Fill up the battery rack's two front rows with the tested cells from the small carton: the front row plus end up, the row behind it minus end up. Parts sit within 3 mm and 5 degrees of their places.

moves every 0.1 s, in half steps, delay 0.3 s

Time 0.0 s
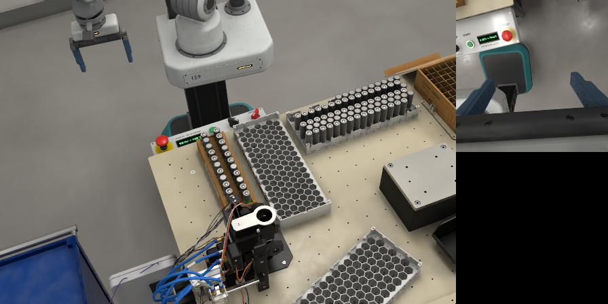C549 R401725524500600500402500480110e449634597

hold
R506502498
R511504496500500500494
R525506491500498500500
R538510487500496500490
R553514481500496500500
R565518479500496500493
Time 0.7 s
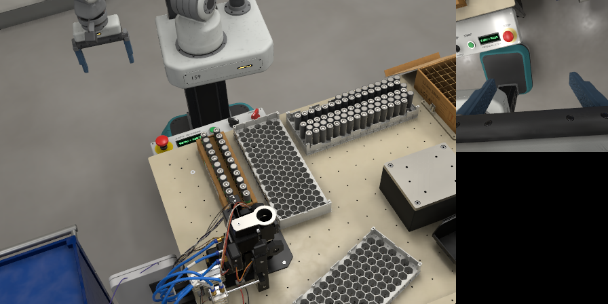C549 R403726523500600500402500480104e449634597

R577520477500496500500
R584522475499494498491
R586524472499494498500
R587526470499494498492
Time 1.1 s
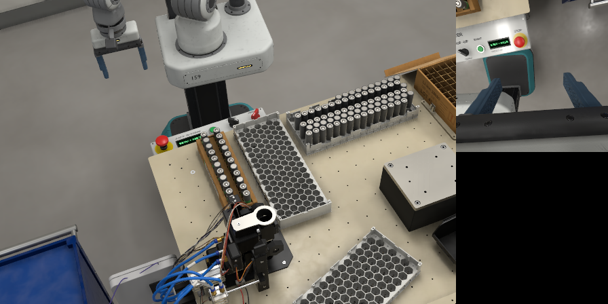C549 R417730519499600500403499477089e450634598

R589524469499494498500
R589524469499494498494
R583522471500494500500
R577522473500494500495
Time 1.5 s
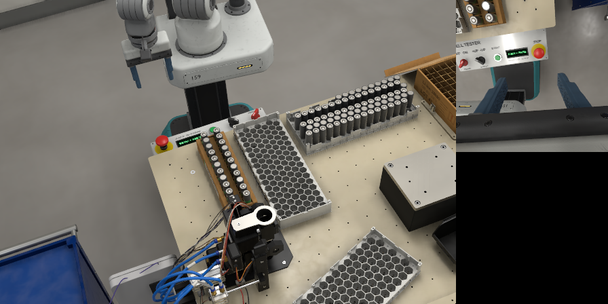C549 R436735512499600500404500472073e451634594

R568518476499496498500
R557516480
R543512485499498498500
R528508490
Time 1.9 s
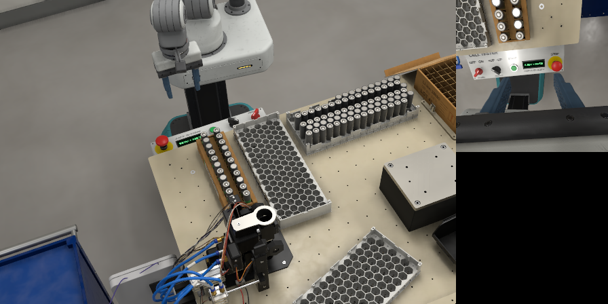C549 R451739507499600501405499469062e453635589

R515502495
R506500498499498498503
hold
R500500500500500500500
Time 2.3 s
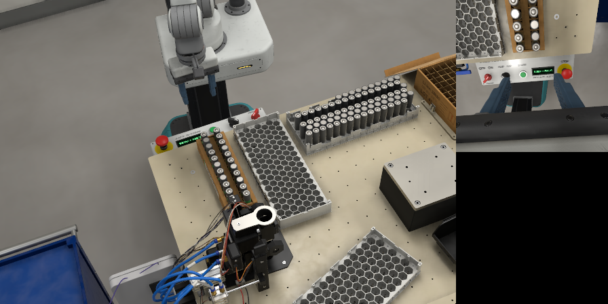C549 R460741504500600500405500468062e454636585

R498500501500500500497
R500500500500500500500
hold
hold
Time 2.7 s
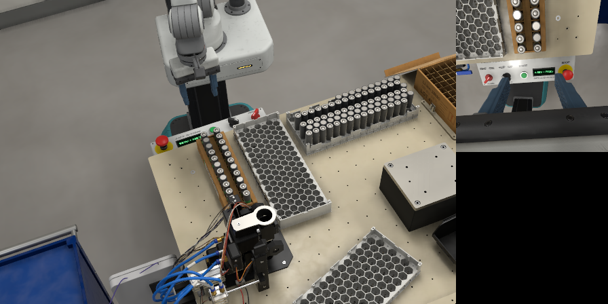C549 R460741504500600500406500467065e454636585

hold
R502504499
R503512497500500500493
R507520495
R509528495500500500494
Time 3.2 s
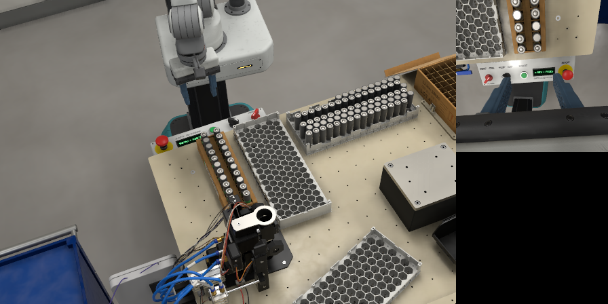C549 R460742504500600500406500467060e454636584

R513534493
R514538491500500500493
R513542489
R513544489500500500493
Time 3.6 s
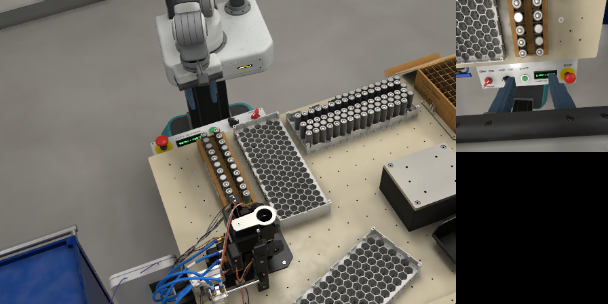C549 R461746503500600500406500467047e455636581

R514544493
R515542495498500501496
R513538493
R509532495
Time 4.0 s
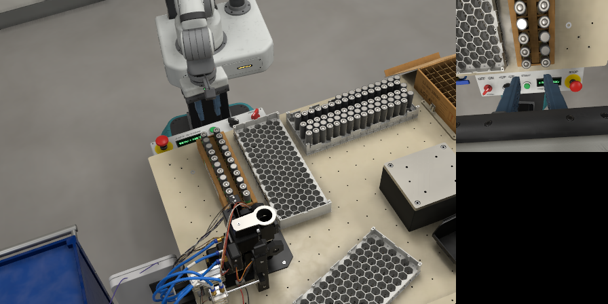C549 R465757501500600501406500467033e457639572

R507522495
R506512498
R502506499
R500502500500500500503
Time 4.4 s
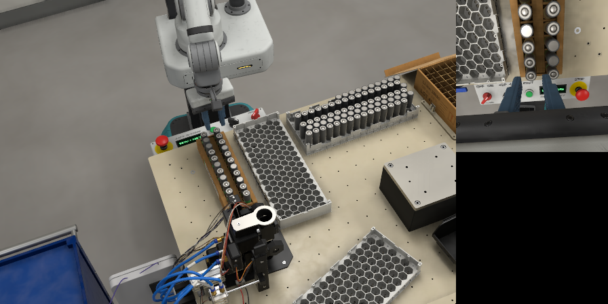C549 R467764500499600500406499467029e458641567

hold
hold
R500500500500500500495
hold
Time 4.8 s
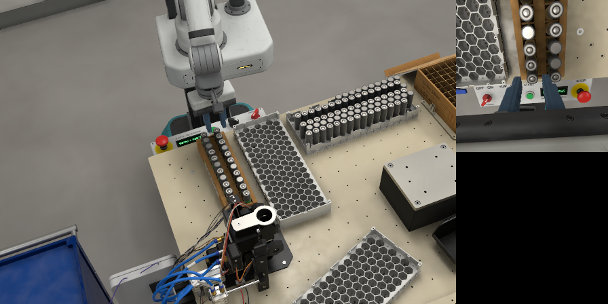C549 R467765500499600500406499467032e458641566

hold
R500502500500500500504
R500506500
R498512501
R498516501
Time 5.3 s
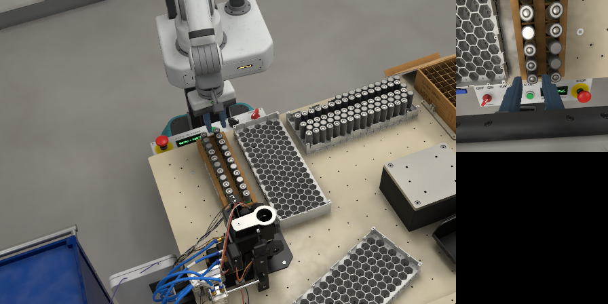C549 R467765500499600500406499467027e458641566

R497518499
R497518499
R498514501
R500510500
